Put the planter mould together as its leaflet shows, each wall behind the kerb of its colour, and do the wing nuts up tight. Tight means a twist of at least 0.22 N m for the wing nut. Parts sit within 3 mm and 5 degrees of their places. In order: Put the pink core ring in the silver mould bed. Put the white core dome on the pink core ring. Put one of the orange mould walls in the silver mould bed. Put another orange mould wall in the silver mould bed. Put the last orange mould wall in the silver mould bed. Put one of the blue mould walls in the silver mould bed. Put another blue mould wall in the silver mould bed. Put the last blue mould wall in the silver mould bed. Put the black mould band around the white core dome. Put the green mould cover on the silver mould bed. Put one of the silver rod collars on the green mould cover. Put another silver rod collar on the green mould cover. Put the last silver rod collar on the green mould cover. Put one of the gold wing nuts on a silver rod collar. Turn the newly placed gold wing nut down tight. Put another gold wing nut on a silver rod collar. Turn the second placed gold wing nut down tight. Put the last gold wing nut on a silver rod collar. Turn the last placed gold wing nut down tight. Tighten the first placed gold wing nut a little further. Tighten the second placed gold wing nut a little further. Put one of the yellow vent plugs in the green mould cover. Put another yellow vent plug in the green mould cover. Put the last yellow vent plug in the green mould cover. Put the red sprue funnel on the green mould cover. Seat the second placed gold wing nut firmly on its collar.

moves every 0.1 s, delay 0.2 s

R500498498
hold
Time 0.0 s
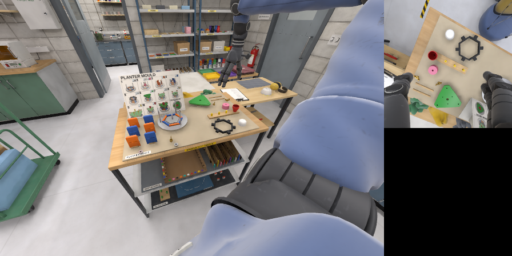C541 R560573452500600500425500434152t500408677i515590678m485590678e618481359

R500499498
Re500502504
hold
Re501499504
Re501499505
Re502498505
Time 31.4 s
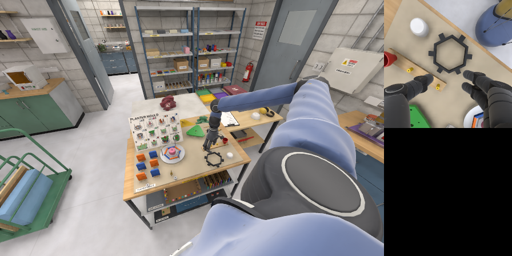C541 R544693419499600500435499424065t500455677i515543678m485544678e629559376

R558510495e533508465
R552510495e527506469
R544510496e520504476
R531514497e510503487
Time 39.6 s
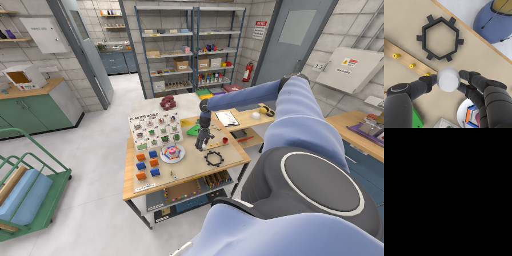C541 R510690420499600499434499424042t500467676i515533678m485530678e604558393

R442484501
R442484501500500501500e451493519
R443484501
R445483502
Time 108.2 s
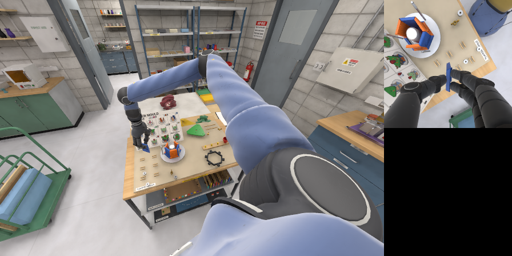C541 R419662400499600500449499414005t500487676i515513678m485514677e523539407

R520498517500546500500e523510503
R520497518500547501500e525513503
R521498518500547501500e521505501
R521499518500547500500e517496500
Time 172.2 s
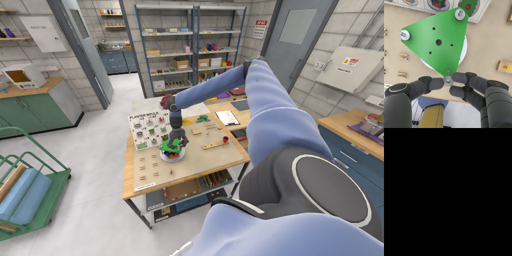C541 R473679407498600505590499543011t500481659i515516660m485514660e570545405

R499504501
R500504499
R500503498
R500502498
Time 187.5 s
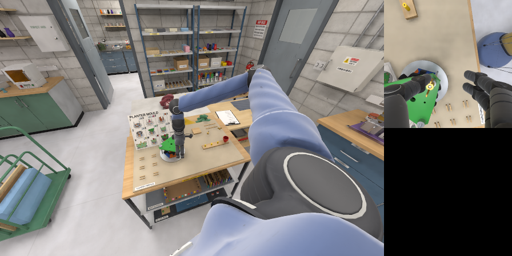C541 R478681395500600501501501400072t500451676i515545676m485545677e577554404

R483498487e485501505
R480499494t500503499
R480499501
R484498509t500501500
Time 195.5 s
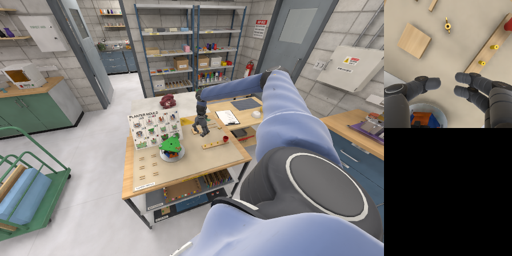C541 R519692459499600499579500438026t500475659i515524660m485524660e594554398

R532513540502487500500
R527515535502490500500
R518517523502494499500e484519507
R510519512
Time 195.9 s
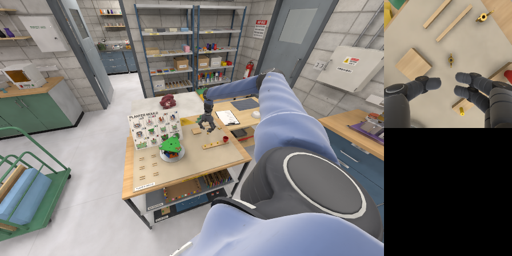C541 R533699477499600499589501455026t500475659i515524660m485524660e589558399

R504517504501499500500
R500511500
R500505498
hold
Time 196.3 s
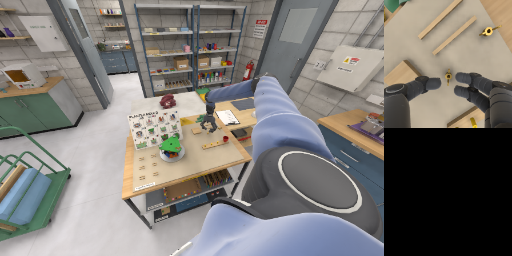C541 R536707481499600500591500458026t500475659i515524660m485524660e586562400

hold
hold
hold
hold
R499505498
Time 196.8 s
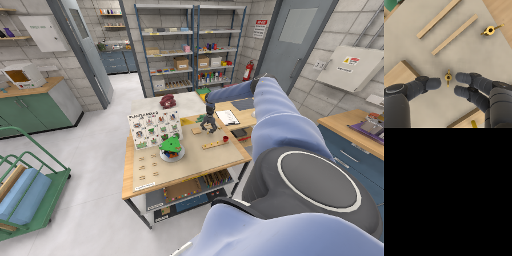C541 R536707481499600500591501458026t500475659i515524660m485524660e586563400

R499511497
R499514497500499500500
R500513497
R500509498
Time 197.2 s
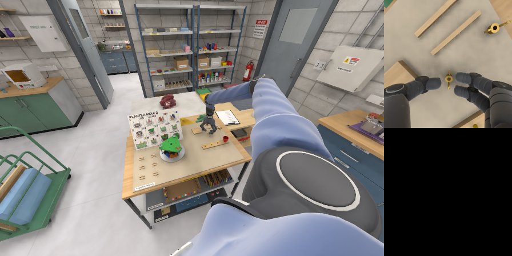C541 R536713481499600500591500458026t500475659i515524660m485524660e584565401

R500506498
R500503498
hold
hold
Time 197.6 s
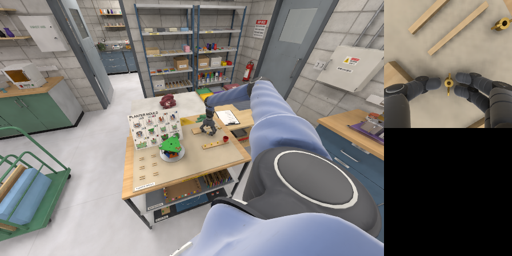C541 R536715481499600500591500458026t500475659i515524660m485523660e583567401

Rt500505500i500495500m500495500
hold
Ri500495500m500495500
Rt500503500i500495500m500495500
Rt500503500i500495500m500495500
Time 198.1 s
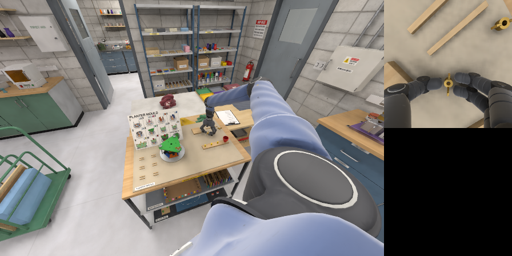C541 R536716481499600500591500458017t500479659i515519660m485519660e583567401

Rt500503500i500495500m500495500
Rt500504500i500495500m500495500
Rt500504500i500495500m500495500
Rt500499500i500499500m500499500
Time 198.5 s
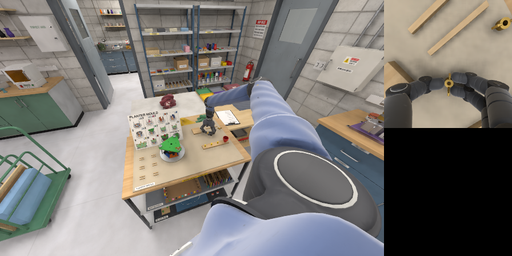C541 R536716481499600500591501458010t500482659i515515660m485515660e583567401

Rt500501499i500499499m500499499
Rt500503497i500498498m500498498
hold
Rt500504498i500496499m500496499
hold
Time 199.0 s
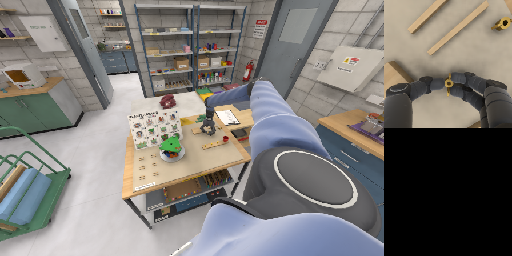C541 R536716481499600500591501458007t500483658i515513660m485513660e583567401

R500494499m500497499
R499486499
R500482498
R501484498
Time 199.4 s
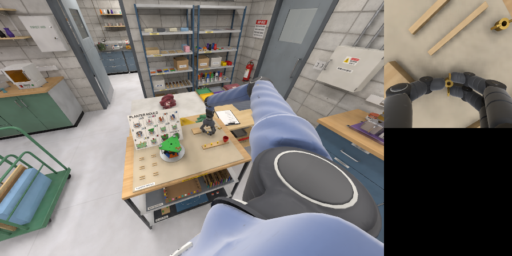C541 R536713481499600500591501458007t500483658i515513660m485512660e584566401

R501489498
hold
hold
hold
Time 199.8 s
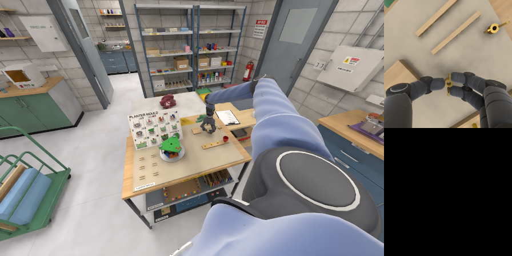C541 R536709481499600500591501458007t500483658i515513660m485512660e586564400

R495491496
R489484492500501499500
R479481487
R468482482500501500500
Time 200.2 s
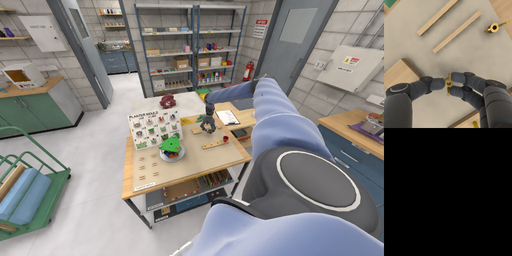C541 R533705479500600500591500457007t500483658i515513660m485512660e586562400

R459481478500502500500e487494505
R454479475500503499500e483493506
R451477473499503499500e479494508
R451478472499504499500e478495507
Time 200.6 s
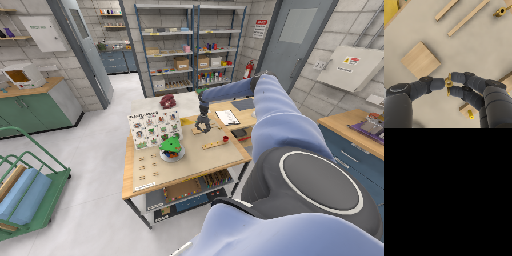C541 R517699471500600501589500455007t500483658i515513660m485512660e584559401

R451478472499504499500e475495508
R451476473500503499500
R451477473500503499500
R452478473499503499500
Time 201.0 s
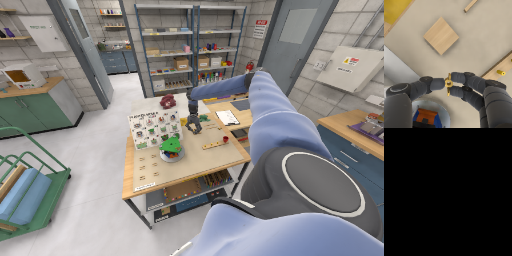C541 R493689458502600501586499450007t500483658i515513660m485512660e576556404

R451477473499503499500t500504499i500496497m500497498
R452478474499503499500e466493507
R456480476499502499500e469492507
R464482479e474496505
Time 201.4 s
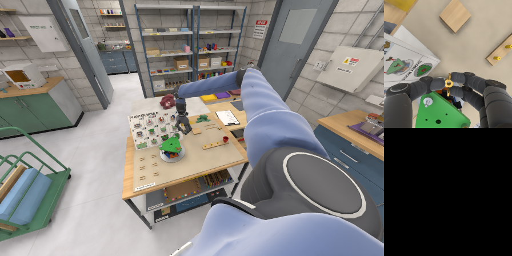C541 R475680448503600500584497446007t500483659i515512660m485512660e564552407

R473489484500501500500e479498503
R482500488
R489505493
R495507497
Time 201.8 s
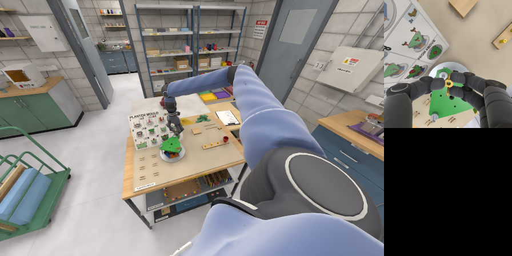C541 R463676441504600500583497445007t500483659i515512659m485512660e555551408

R499505498
R500501498
hold
hold
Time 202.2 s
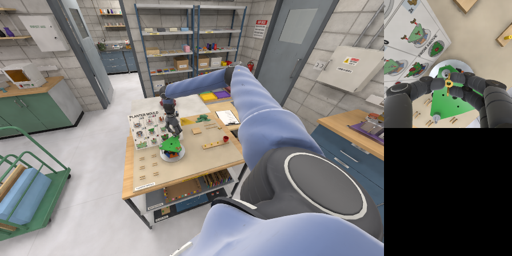C541 R461679441504600500583497445007t500483659i515512659m485512660e553552408

hold
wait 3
R500502502502500506500
R500506505504500510500
R502506504503500508500
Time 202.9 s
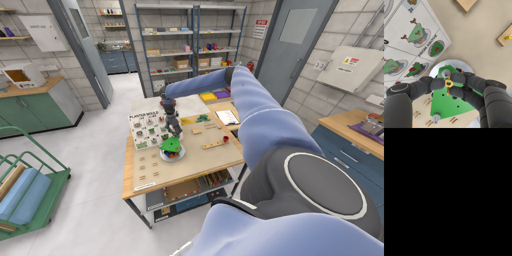C541 R462680442499600502583502445007t500483659i515512659m485512660e557553408

R500504501
R498503498
R498502498
R499502498
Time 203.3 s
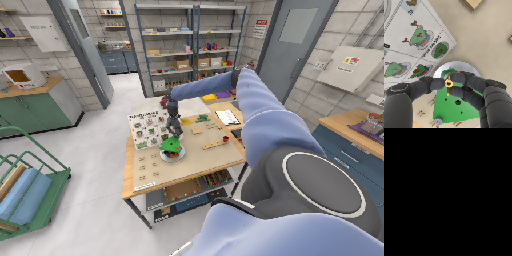C541 R461683443494600503583507445007t500483659i515512659m485512660e561555407

R501503498
Rt500504498i500497499
hold
hold
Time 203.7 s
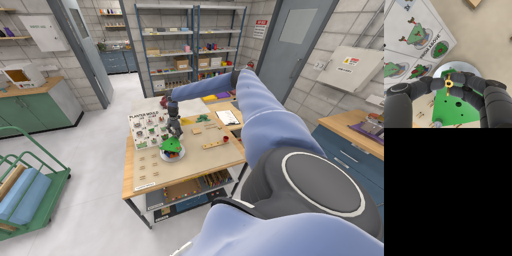C541 R461684443494600503583507445007t500483659i515512660m485512660e561556407

R499500498
R499502498
R500502499
R500501499
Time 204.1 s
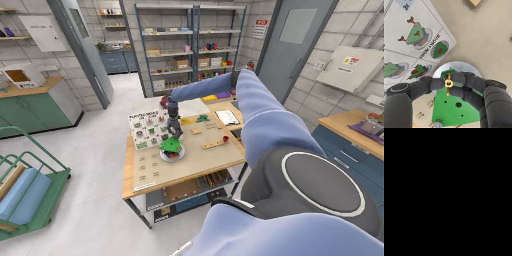C541 R461685443494600503583507445007t500483659i515513660m485512660e561556407

R500500498
R500500498500504500500
R500500498500521500500
R500499499500538500500e498509500
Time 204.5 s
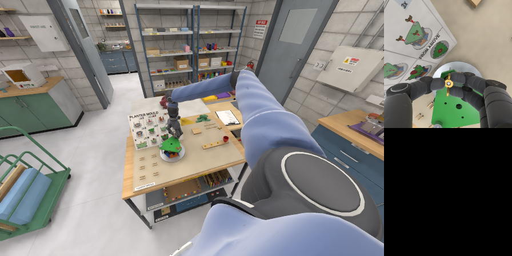C541 R461686443494600503582507443007t500483659i515512659m485512659e561557407

R501500499500546500500
R501500499500549500500e493508501
R501499499500549500500
R501499499500548500500
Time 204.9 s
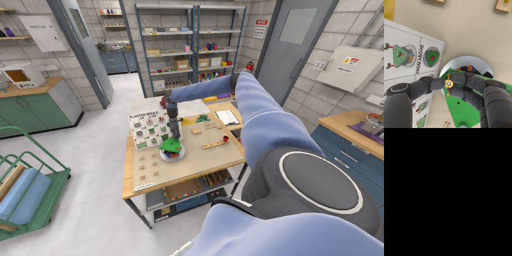C541 R461686443496600506531507405007t500483659i515512659m485513659e560560407

R501500499500548499500
R501500499500548499500
R501499499500548500500e490509501
R502499499500549500500
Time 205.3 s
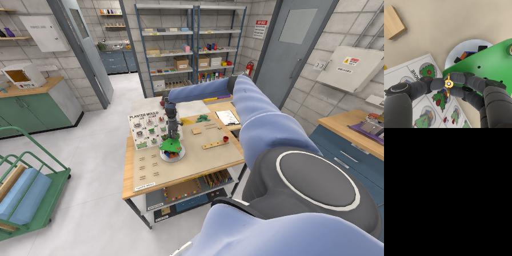C541 R462686443502600506452506413007t500483658i515512659m485513659e558564408

R502499498500549499500
R502499498500545499500
R501500499500527500500
R501500499500509500500
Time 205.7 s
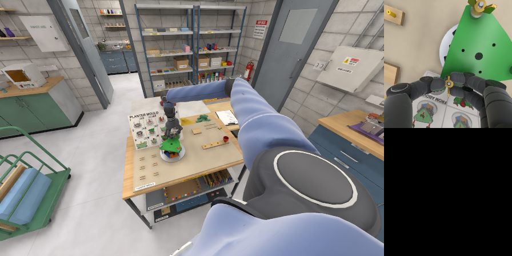C541 R462686443506600503408506462007t500483658i515512659m485513660e555568408

hold
R501499499
Rt500503498i500498499m500497499e496497501
R501498499500500500500t500501500i500499500m500499500
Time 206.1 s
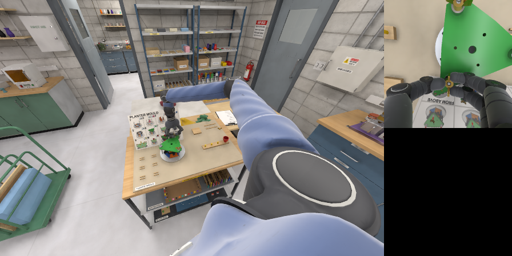C541 R462686443506600503406506465007t500483658i515512659m485513659e555568408

R501496499500500501500t500499500i500501500m500501500e499494501
R501492499499500502500t500498500i500502500m500502500e503491500
R502489499499500503500t500496500i500503500m500503500e506491500
R501488499499499503500t500495500i500504500m500504500e508493499
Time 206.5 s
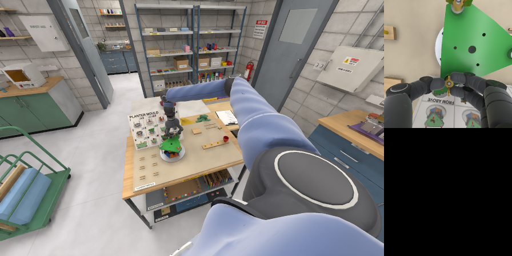C541 R462685443504600502406504466011t500482659i515515660m485516660e556565408

R500488498498499503500t500489500i500512499m500512499
R500489499t500483503i500521502m500520502
R500494499499500501500t500483510i500526515m500525515
Rt500483516i500515514m500514514
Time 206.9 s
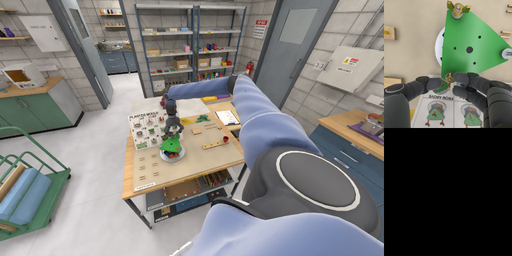C541 R462681443501600500406501465033t500470659i515526660m485527660e559562407

R499498497t500489512
R493498492i500503504m500503504
R487498487t500496503
R486498485t500499500i500503502m500503502
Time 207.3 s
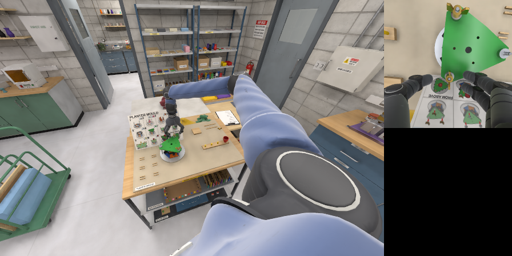C541 R461681442500600500406500465067t500453675i515543675m485542675e558562407

R488498484t500501499
R488498482
R487499483e490495501
R484499488e483489502
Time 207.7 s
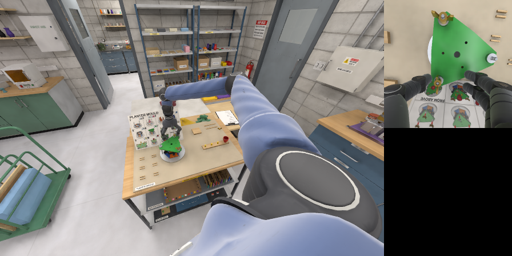C541 R456681436500600500406500465070t500453675i515546677m485546677e555563408

R480498494e478493502
R479498501e479499501
R482499508t500503500e482502500
R489498515e485502500
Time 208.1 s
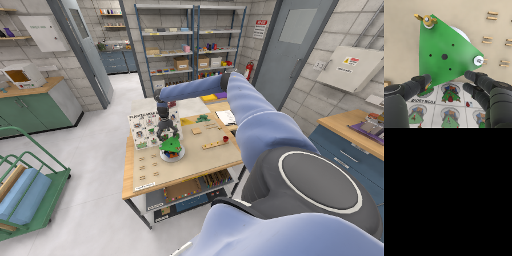C541 R447680434500600500406500465072t500451675i515546677m485546677e547559409

R496497518t500503500e490502500
R504499518e496502500
R510500515e504503499
R516498510t500498500e511501499
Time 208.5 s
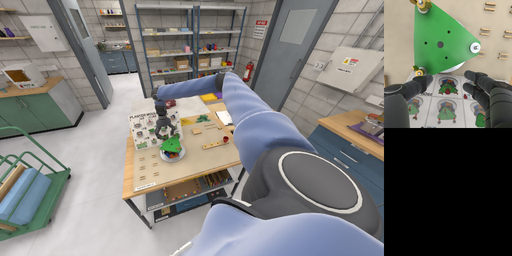C541 R446680442500600500406500465067t500456675i515546677m485546677e543559409

R520499503t500497500e514499499
R520498496t500496500e518499498
R518499489
R513499483t500496500
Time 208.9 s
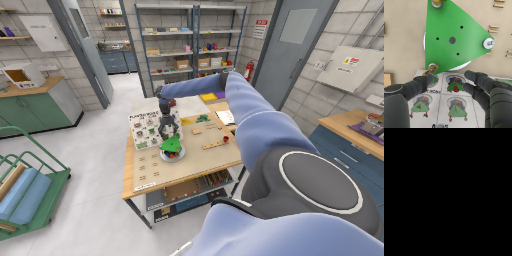C541 R453681443500600500406500465068t500455675i515546677m485546677e549559408

R505497480
R497498478t500498500
R491499480
R485499486
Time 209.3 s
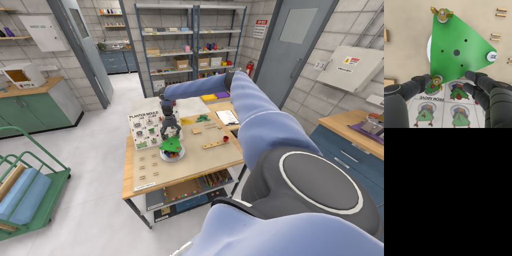C541 R455680436500600500406500465072t500451675i515546677m485546677e554559408

R481499492t500502500
R480498500t500503500
R481498507t500504500
R486498514t500505500e483499500
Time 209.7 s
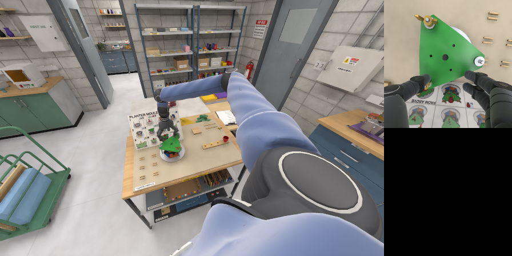C541 R449680433500600500406500465074t500449675i515546677m485546677e548560409

R493499518t500504500
R502499519t500503500
R510499517
R516498512
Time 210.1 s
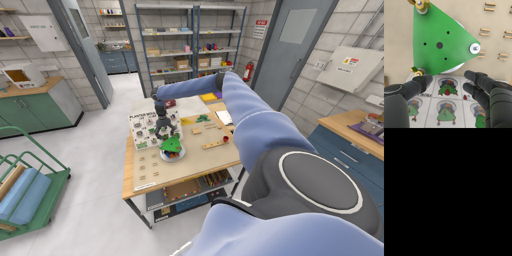C541 R445681441500600499406500465067t500456675i515546677m485546677e543559409

R519498504t500498500
R520498496t500497500
R518499490t500496500
R513499484t500495500
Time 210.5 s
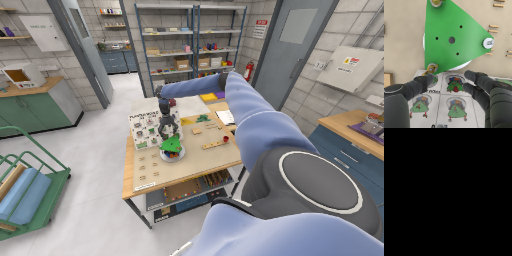C541 R453681443500600500406500465066t500457675i515546677m485546677e549559408

R507498480
R499498478t500497501
R492499480e495499500
R485499485
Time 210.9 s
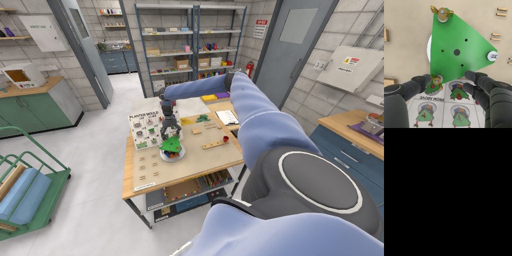C541 R456681436500600500406500465072t500451675i515546677m485546677e554560408

R480498491t500503500
R480499499
R482499506t500505499
R486498513t500506499
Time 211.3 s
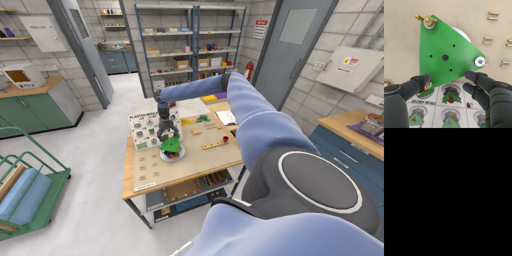C541 R449682433500600500406500465074t500449676i515546677m485546677e548560409

R491498518
R500499519t500502500
R507499517
R514498513t500498500
